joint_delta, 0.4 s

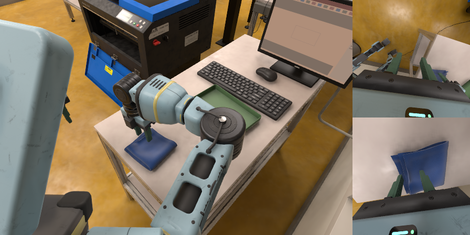R joints -49 146 81 93 95 -92 96, 546 -192 47, -8 -10 -99, -60 -79 12, 44. L joints 147 20 -99 96 -69 88 -58, 499 51 162, 0 1 -100, 74 -67 0, 49. Torso joints 279. Camera 90 -320 663, 66 1 -75, 1 -100 -1

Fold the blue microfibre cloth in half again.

R486497486505487522503500
